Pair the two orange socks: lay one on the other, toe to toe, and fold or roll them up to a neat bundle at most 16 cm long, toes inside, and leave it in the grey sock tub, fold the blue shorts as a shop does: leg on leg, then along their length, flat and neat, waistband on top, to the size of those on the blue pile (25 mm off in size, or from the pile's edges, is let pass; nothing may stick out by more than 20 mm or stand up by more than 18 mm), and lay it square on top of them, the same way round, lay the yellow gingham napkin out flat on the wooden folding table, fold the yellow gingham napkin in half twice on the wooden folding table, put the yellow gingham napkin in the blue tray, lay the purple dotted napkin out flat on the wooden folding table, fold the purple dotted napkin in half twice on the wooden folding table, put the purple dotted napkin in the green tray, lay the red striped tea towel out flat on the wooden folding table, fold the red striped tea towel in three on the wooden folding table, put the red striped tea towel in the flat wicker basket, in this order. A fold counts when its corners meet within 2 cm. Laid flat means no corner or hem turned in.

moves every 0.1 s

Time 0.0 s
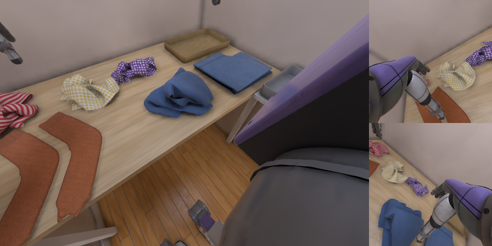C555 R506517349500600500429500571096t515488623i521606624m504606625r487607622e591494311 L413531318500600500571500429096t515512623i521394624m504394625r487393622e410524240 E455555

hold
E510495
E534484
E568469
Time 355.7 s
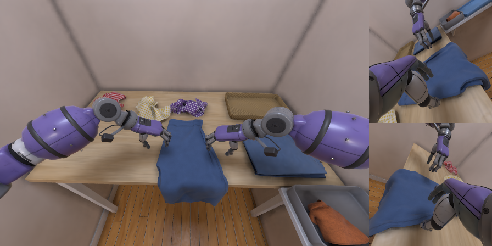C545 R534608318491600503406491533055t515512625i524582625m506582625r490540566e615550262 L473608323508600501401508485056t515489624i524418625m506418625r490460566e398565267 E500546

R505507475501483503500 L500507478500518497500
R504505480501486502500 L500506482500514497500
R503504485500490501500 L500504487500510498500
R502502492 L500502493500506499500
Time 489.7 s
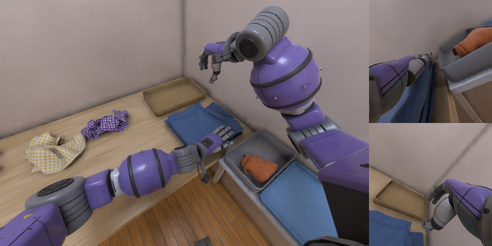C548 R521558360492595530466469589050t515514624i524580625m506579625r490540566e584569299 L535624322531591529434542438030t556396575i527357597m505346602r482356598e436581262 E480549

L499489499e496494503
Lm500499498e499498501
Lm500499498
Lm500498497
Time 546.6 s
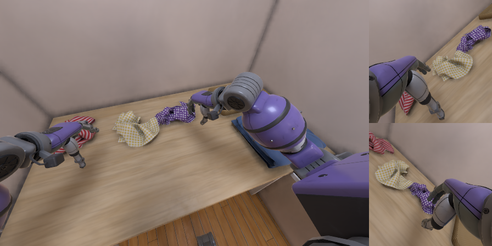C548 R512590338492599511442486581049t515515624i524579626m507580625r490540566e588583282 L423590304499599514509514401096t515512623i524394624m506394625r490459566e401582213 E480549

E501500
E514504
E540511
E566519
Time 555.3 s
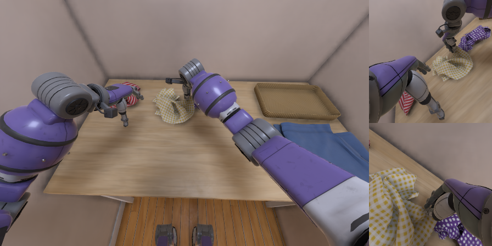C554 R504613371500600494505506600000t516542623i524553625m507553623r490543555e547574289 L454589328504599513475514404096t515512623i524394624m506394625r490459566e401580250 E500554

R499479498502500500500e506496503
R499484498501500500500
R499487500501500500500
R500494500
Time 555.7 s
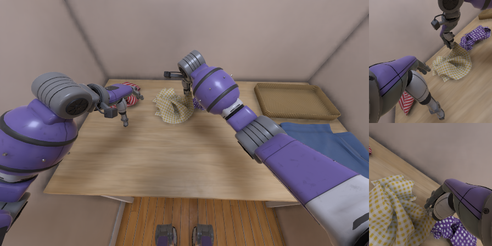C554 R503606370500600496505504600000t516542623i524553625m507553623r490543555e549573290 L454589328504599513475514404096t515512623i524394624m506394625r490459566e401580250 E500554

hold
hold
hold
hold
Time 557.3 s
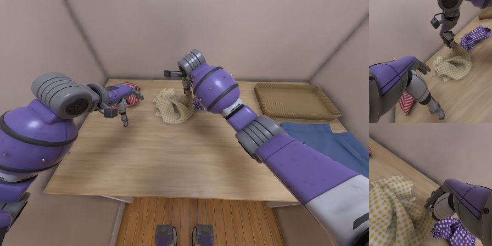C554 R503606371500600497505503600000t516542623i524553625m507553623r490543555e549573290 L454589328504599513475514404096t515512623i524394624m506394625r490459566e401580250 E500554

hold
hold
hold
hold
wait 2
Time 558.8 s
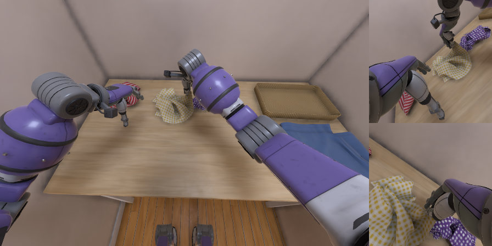C554 R503606371500600497505503600000t516542623i524553625m507553623r490543555e549573290 L454589328504599513475514404096t515512623i524394624m506394625r490459566e401580250 E500554

hold
hold
hold
hold
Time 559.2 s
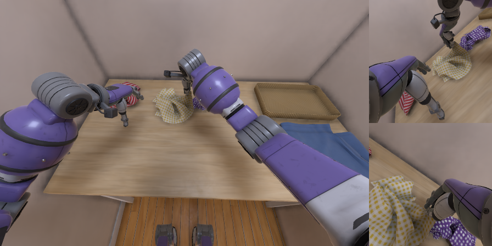C554 R503606371500600497505503600000t516542623i524553625m507553623r490543555e549573290 L454589328504599513475514404096t515512623i524394624m506394625r490459566e401580250 E500554

hold
R499492497502499500500
R498484494504499500500
R498474491505498500500
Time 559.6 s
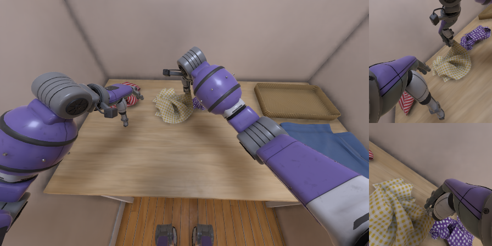C554 R503601369500600501504499600000t516542623i524553625m507553623r490543555e550573289 L454589328504599513475514404096t515512623i524394624m506394625r490459566e401580250 E500554

R498468488506497500500
R497464487507497500500
R496463486508498500500
R496463487508498500500e510494504
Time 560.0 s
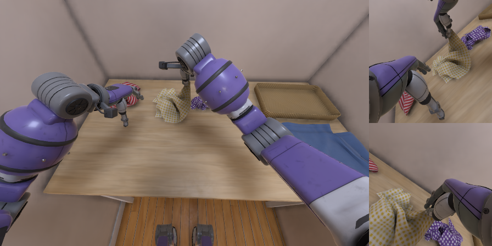C554 R502585364499599512500488599000t516542623i524553625m507553623r490543555e553574289 L454589328504599513475514404096t515512623i524394624m506394625r490459566e401580250 E500554

R496465487507497500500e515486509
R496464488507497500500e518480512
R497464488507497500500e514481510
R498464488507497500500e508486507
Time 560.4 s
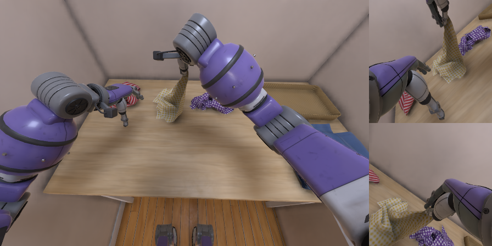C554 R500569359499597523495477597000t516542623i524553625m507553623r490543555e560567293 L454588328504599513475514404096t515512623i524394624m506394625r490459566e401580250 E500554

R499463489507497500500e504488506
R501464490506497501500e504489506
R504464490506498501500
R505463491507498501500
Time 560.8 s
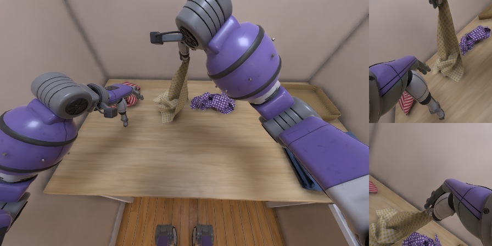C554 R501554354496594533492467594000t516542623i524553625m507553623r490543555e562562295 L454588328504599513475514404096t515512623i524394624m506394625r490459566e401580250 E500554

R504463492507497500500
R504463492506497500500
R504464491506497501500
R504463491507497501500
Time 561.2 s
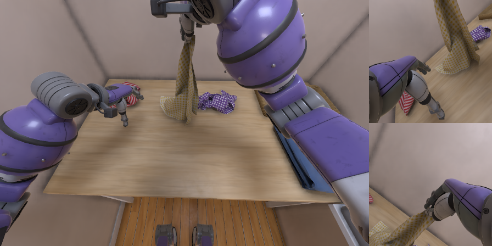C554 R503537351494590542488457590000t516542623i524553625m507553623r490543555e563556298 L454588328504599513475514404096t515512623i524394624m506394625r490459566e401580250 E500554

R504465491506497501500e504482506
R504464492506498501500
R504464492506498501500
R503471493505498500500
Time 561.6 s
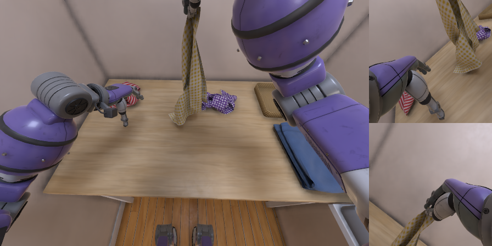C554 R504522348491586550486449585000t516542623i524553625m507553623r490543555e564549300 L454588328504599513475514404096t515512623i524394624m506394625r490459566e401580250 E500554

R502480495504498500500
R501489498
hold
R500500500
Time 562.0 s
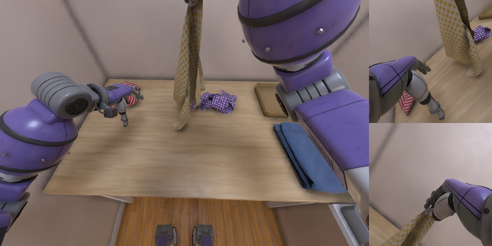C554 R505518347490585552485447583000t516542623i524553625m507552623r490543555e564546301 L454588328504599513475514404096t515512623i524394624m506394625r490459566e401580250 E500554

hold
hold
hold
hold
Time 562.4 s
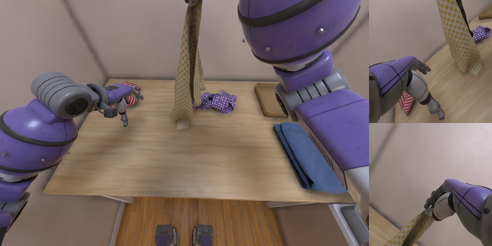C554 R505518347490585552485447583000t516542623i524553625m507552623r490543555e564546301 L454588328504599513475514404096t515512623i524394624m506394625r490459566e401580250 E500554

hold
hold
hold
hold
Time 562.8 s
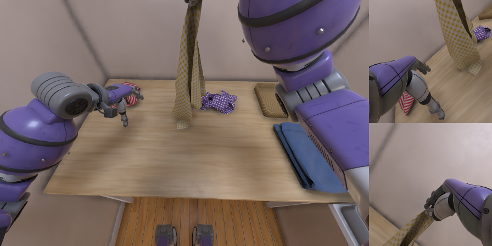C554 R505518347490585552485447583000t516542623i524553625m507552623r490543555e564546301 L454588328504599513475514404096t515512623i524394624m506394625r490459566e401580250 E500554

hold
hold
hold
hold
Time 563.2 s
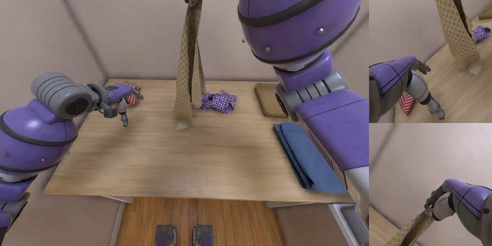C554 R505518347490585552485447583000t516542623i524553625m507552623r490543555e564546301 L454588328504599513475514404096t515512623i524394624m506394625r490459566e401580250 E500554

hold
hold
hold
hold
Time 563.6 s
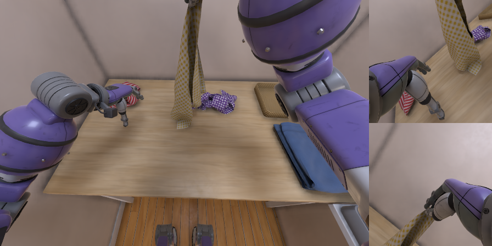C554 R505518347490585552485447583000t516542623i524553625m507552623r490543555e564546301 L454588328504599513475514404096t515512623i524394624m506394625r490459566e401580250 E500554

hold
hold
hold
hold
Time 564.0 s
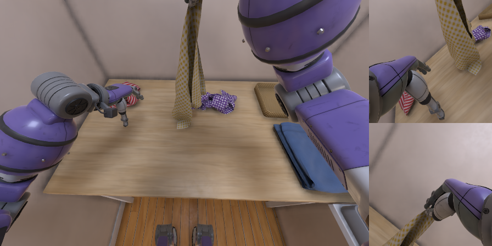C554 R505518347490585552485447583000t516542623i524553625m507552623r490543555e564546301 L454588328504599513475514404096t515512623i524394624m506394625r490459566e401580250 E500554

hold
hold
hold
hold
hold
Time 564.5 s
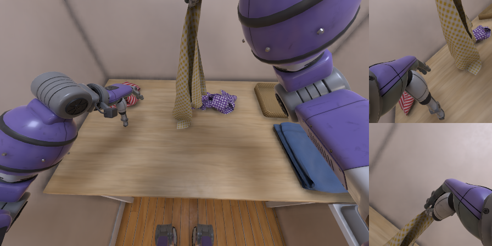C554 R505518347490585552485447583000t516542623i524553625m507552623r490543555e564546301 L454588328504599513475514404096t515512623i524394624m506394625r490459566e401580250 E500554

hold
hold
hold
hold
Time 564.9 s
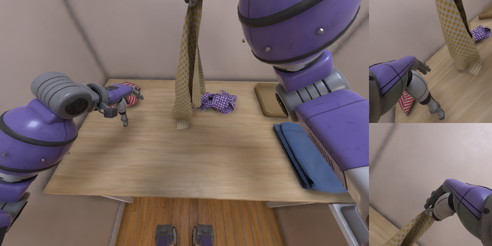C554 R505518347490585552485447583000t515542623i524553625m507552623r490543555e564546301 L454588328504599513475514404096t515512623i524394624m506394625r490459566e401580250 E500554

hold
hold
hold
hold
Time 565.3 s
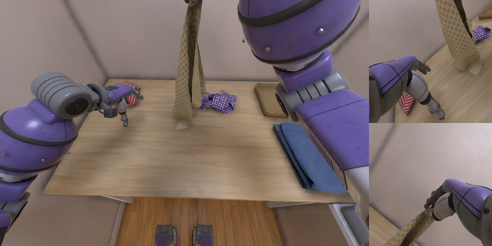C554 R505518347490585552485447583000t515542623i524553625m507552623r490543555e564546301 L454588328504599513475514404096t515512623i524394624m506394625r490459566e401580250 E500554

hold
hold
hold
hold
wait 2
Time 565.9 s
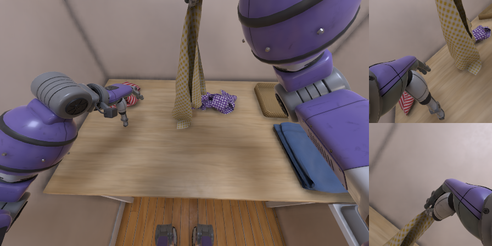C554 R505518347490585552485447583000t515542623i524553625m507552623r490543555e564546301 L454588328504599513475514404096t515512623i524394624m506394625r490459566e401580250 E500554

hold
hold
hold
hold
hold
hold
Rm499494498
hold
hold
Ri497490496
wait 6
R501498499500497500500
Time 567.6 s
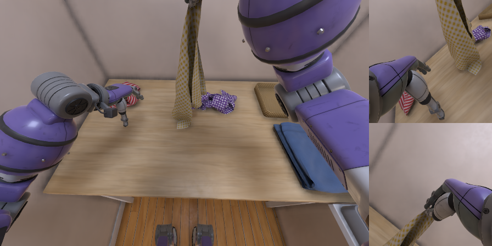C554 R505518347490585552485447583000t515542623i524553625m506552624r490543555e564546301 L454588328504599513475514404096t515512623i524394624m506394625r490459566e401580250 E500554

R502496498500493500500
R502493498500489500500
R503491497500486500500
R503490497500485500500
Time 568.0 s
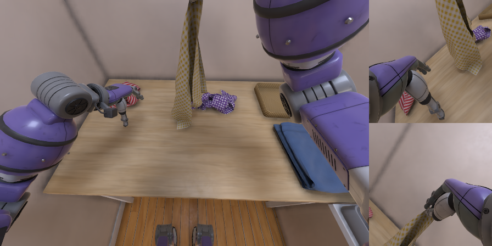C554 R505515346483585550473447580000t515542623i524553625m506552624r490543555e567546300 L454588328504599513475514404096t515512623i524394624m506394625r490459566e401580250 E500554

R503490496500484501500
R503490496500485501500
R503490497501485500500
R503490498501485500500
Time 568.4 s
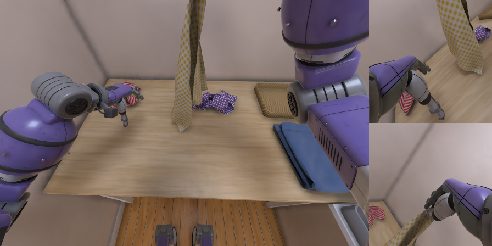C554 R506511344472585545455447572000t515542623i524553625m506552624r490543555e570546299 L454588328504599513475514404096t515512623i524394624m506394625r490459566e401580250 E500554

R503491498500485500500
R503491497499485500500
R503490497500484500500
R503491497500485500500
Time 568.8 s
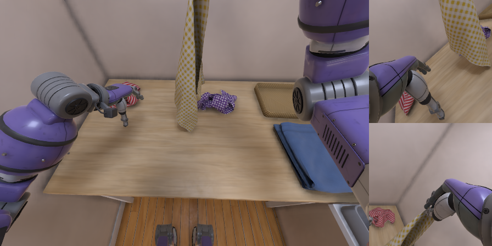C554 R507507343462585537440447559000t515542623i524553625m506552624r490543555e572545299 L454588328504599513475514404096t515512623i524394624m506394625r490459566e401580250 E500554

R503493498500485501500
R503495498500485501500
R503497498500485500500
R502497498500485500500
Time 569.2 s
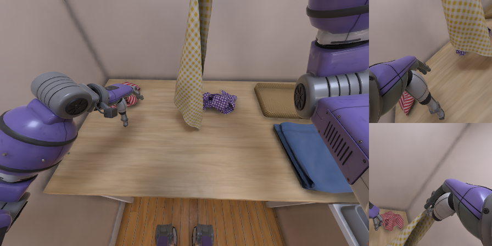C554 R508505341454584528428446544000t515542623i524553625m506552624r490543555e572544299 L454588328504599513475514404096t515512623i524394624m506394625r490459566e401580250 E500554

R502496498500485500500
R502496497500485500500m499493497
R502496497500485500500
R502497498499485500500
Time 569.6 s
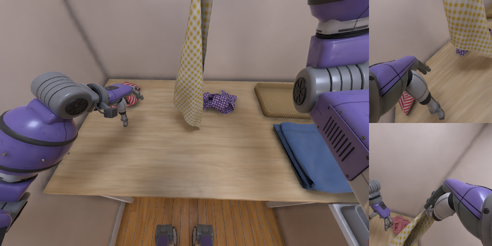C554 R509503340449584517420446527000t515542623i524553625m505552624r490543555e570541301 L454588328504599513475514404096t515512623i524394624m506394625r490459566e401580250 E500554

R502497498500485500500
R502497498500485500500
R502497498500485500500
R502496498500485499500
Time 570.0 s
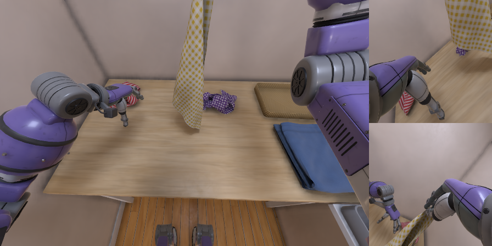C554 R509502338446584505416446508000t515542623i524553625m505552624r490543555e567537302 L454588328504599513475514404096t515512623i524394624m506394625r490459566e401580250 E500554

R502497498500486499500
R501497498500488500500
R501498499500491500500e499490501
Re502493500
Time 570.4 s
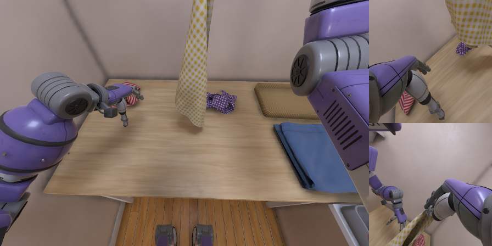C554 R510500337447585496416447493000t514542623i524553625m505552624r490543555e565532303 L454588328504599513475514404096t515512623i524394624m506394625r490459566e401580250 E500554

R500499500500499500500
hold
hold
hold
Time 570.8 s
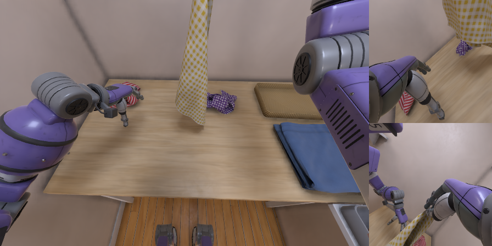C554 R510500337447585495416447492000t515542623i524553625m505552624r490543555e565531303 L454588328504599513475514404096t515512623i524394624m506394625r490459566e401580250 E500554

hold
hold
hold
hold
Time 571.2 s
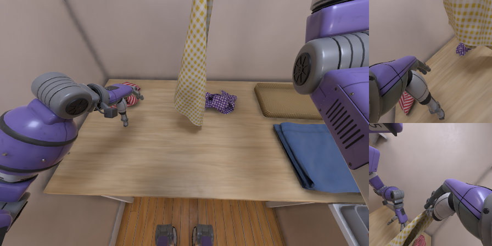C554 R510500337447585495416447492000t515542623i524553625m505552624r490543555e565531303 L454588328504599513475514404096t515512623i524394624m506394625r490459566e401580250 E500554

hold
hold
hold
hold
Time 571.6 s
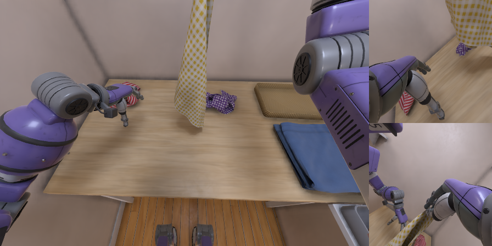C554 R510500337447585495416447492000t515542623i524553625m505552624r490543555e565531303 L454588328504599513475514404096t515512623i524394624m506394625r490459566e401580250 E500554

hold
hold
hold
hold
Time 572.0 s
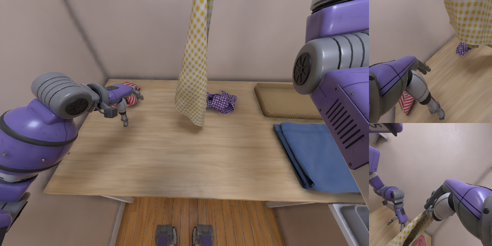C554 R510500337447585495416447492000t515542623i524553625m505552624r490543555e565531303 L454588328504599513475514404096t515512623i524394624m506394625r490459566e401580250 E500554

hold
hold
hold
hold
hold
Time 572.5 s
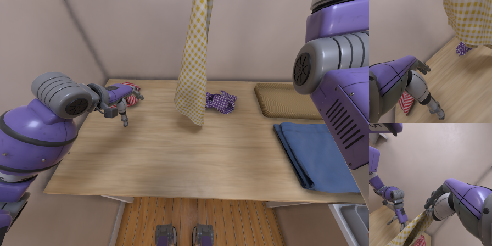C554 R510500337447585495416447492000t515542623i524553625m505552624r490543555e565531303 L454588328504599513475514404096t515512623i524394624m506394625r490459566e401580250 E500554

hold
hold
hold
hold
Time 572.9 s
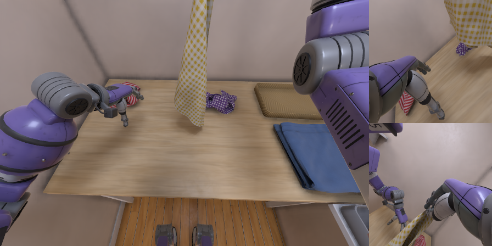C554 R510500337447585495416447492000t515542623i524553625m505552624r490543555e565531303 L454588328504599513475514404096t515512623i524394624m506394625r490459566e401580250 E500554

hold
hold
hold
R495502496
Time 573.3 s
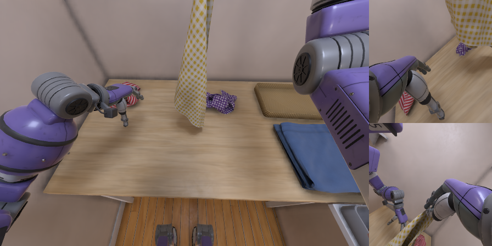C554 R510500337447585495416447492000t515542623i524553625m505552624r490543555e565531303 L454588328504599513475514404096t515512623i524394624m506394625r490459566e401580250 E500554

R490504492
R483507487500501500500
R479508483e501514498
R477508481500501500500e506512497
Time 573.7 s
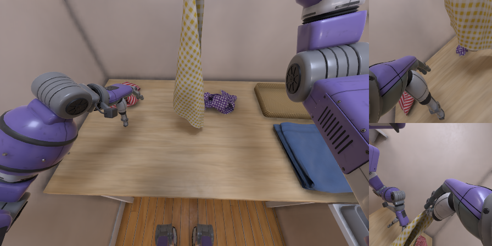C554 R503503332447585496416447493000t515542623i524553625m505552624r490543555e565536303 L454589328504599513475514404096t515512623i524394624m506394625r490459566e401580250 E500554

R477508480499501500500
R477509480499502500500
R476508481
R477509481500501500500
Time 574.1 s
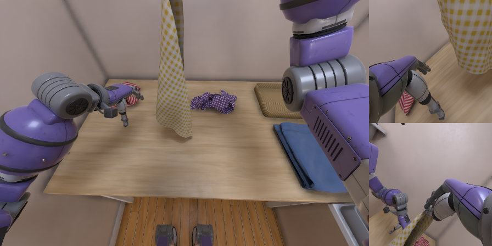C554 R493507324447585497415447495000t515542623i524553625m505552624r490543555e564542302 L454589328504599513475514404096t515512623i524394624m506394625r490459566e401580250 E500554

R479509482500501500500
R487512485
R497514488500501500500
R509518493
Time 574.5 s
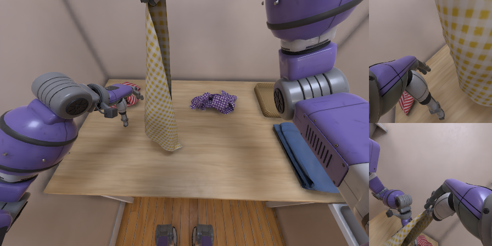C554 R488512317447585498415447496000t515542623i524553625m505552624r490543555e563547301 L454589328504599513475514404096t515512623i524394624m506394625r490459566e401580250 E500554

R517521496500501499500
R521523497500501499500
R522522497500501499500
R521521497500501498500
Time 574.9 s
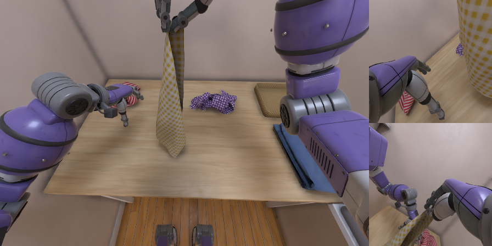C554 R496521316448586499415448498000t515542623i524553625m505552624r490543555e570556296 L454589328504599513475514404096t515512623i524394624m506394625r490459566e401580250 E500554

R521521498499501498500
R522521499499502499500
R523521499500502499500
R524520499500501498500
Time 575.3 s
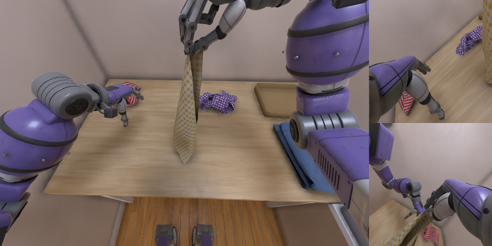C554 R505530315450586500414450501000t515542623i524553625m505552624r490543555e578563290 L454589328504599513475514404096t515512623i524394624m506394625r490459566e401580250 E500554

R524519499500501498500
R524519500500502499500
R524519500500502499500
R525519500
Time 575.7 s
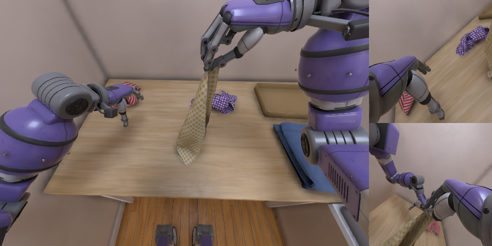C554 R516538315451587502413451503000t515542623i524553625m505552624r490543555e585568282 L454589328504599513475514404096t515512623i524394624m506394625r490459566e401580250 E500554

R525519500499502498500
R524519500
R524519500500502498500
R525519500
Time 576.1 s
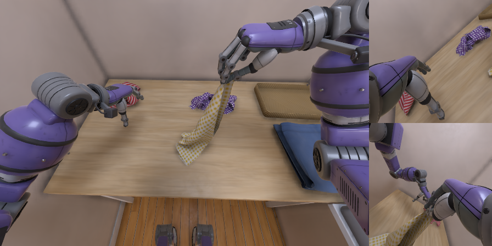C554 R526547315453588502412453505000t515542623i524553625m505552624r490543555e592572274 L454589328504599513475514404096t515512623i524394624m506394625r490459566e401580250 E500554

R525519500500502498500
R524519500
R525519500500502498500
R524519501500502498500e507506484
